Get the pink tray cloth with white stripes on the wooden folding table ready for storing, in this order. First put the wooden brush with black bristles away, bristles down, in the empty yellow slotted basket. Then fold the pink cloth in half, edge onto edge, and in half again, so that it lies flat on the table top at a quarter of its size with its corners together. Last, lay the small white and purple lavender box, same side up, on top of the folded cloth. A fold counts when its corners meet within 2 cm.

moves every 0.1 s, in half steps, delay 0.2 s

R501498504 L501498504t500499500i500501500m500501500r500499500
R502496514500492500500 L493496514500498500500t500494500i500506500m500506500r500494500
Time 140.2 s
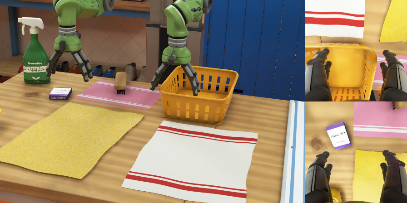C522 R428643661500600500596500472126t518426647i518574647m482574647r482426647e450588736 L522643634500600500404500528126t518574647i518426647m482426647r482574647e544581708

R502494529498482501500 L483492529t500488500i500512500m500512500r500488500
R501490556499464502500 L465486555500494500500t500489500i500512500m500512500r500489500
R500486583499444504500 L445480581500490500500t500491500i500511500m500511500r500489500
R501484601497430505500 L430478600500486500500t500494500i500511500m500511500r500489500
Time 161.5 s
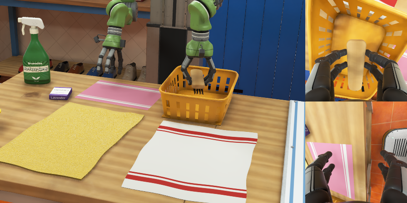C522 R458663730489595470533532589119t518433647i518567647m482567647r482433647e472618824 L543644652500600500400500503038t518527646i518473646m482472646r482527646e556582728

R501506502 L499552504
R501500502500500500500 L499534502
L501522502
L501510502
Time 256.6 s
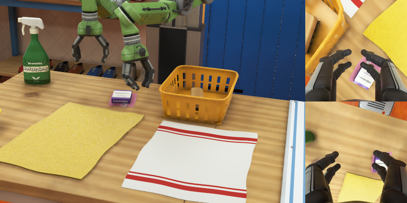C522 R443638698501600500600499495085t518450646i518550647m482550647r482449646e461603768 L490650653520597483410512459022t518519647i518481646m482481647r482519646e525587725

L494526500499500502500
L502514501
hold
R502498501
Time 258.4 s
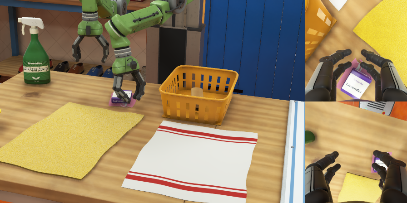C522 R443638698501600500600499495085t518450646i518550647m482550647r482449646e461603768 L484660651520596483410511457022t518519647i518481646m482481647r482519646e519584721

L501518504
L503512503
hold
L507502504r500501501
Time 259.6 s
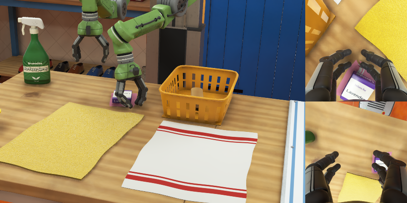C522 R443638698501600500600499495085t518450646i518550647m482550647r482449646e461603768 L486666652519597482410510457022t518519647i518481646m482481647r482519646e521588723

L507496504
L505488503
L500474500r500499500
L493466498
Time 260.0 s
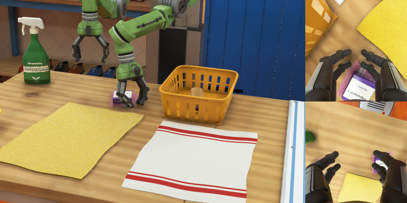C522 R443638698501600500600499495085t518450646i518550647m482550647r482449646e461603768 L487665652519597483410510457022t518519647i518481646m482481647r482520647e522589723

L487468497
L487474497r500499499
L493484498
hold
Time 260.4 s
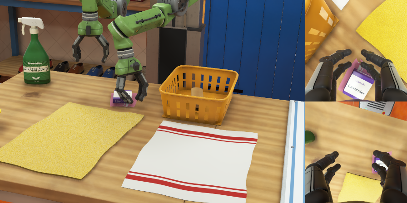C522 R443638698501600500600499495085t518450646i518550647m482550647r482449646e461603768 L486660652520596483410511457022t518519647i518481646m482481647r482520647e521587723

hold
hold
hold
L503496503t500501500r500501500
L505486503t500506500i500494500m500494500r500506500
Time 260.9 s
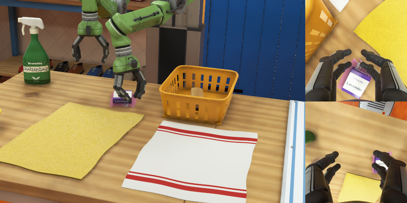C522 R443638698501600500600499495085t518450646i518550647m482550647r482449646e461603768 L485659651520596483410511457022t518519647i518481646m482481647r482519646e520585722

L507472504t500512500i500488500m500488500r500512500
L516450504
L527434507501500502500
L545434513502500506500
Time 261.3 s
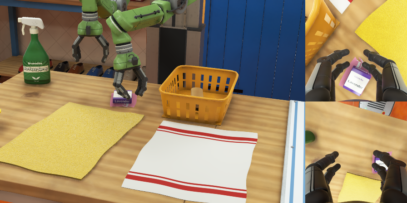C522 R443638698501600500600499495085t518450646i518550647m482550647r482449646e461603768 L485655651520596483410511457038t518527647i518474646m482473647r482526646e521585722

L565440520502500508500
L587450524503500512500
L600458527504500514500
L607464529504500515500
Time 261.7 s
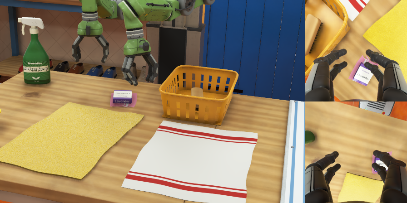C522 R443638698501600500600499495085t518450646i518550647m482550647r482449646e461603768 L495642654515597483410506458046t518531647i518469646m482469647r482531646e528587727

L608464531504500515500
L603466528506498515500
L594468526506498513500
L572476520505500511500
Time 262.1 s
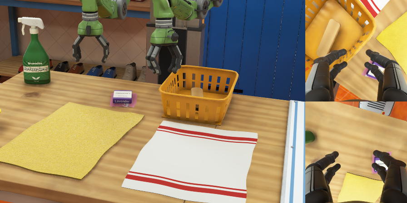C522 R443638698501600500600499495085t518450646i518550647m482550647r482449646e461603768 L516635659503599484409496458046t518531647i518469646m482469647r482531646e544593736

L548484516
L525492508502500501500
hold
hold
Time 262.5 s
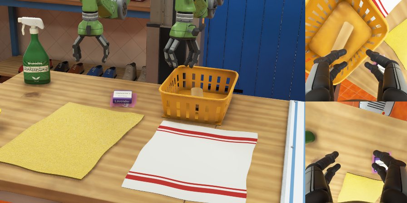C522 R443638698501600500600499495085t518450646i518550647m482550647r482449646e461603768 L529630663496599486410491458046t518531647i518469646m482469647r482531646e553593741

L501498502500500500500
hold
hold
hold
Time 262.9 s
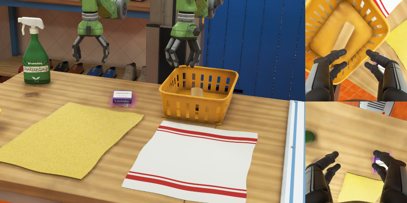C522 R443638698501600500600499495085t518450646i518550647m482550647r482449646e461603768 L529630663496599487410491457046t518531647i518469646m482469647r482531646e553593741

hold
hold
hold
hold
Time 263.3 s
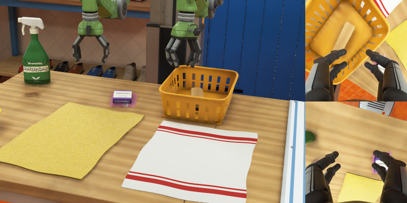C522 R443638698501600500600500495085t518450646i518550647m482550647r482449646e461603768 L529630663496599487410491457046t518531647i518469646m482469647r482531646e553593741

hold
hold
hold
hold
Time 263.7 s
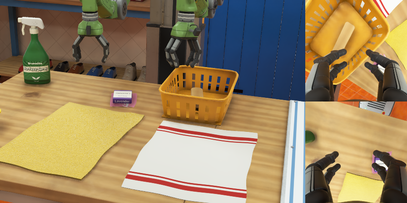C522 R443638698501600500600499495085t518450646i518550647m482550647r482449646e461603768 L529630663496599487410491457046t518531647i518469646m482469647r482531646e553593741

done
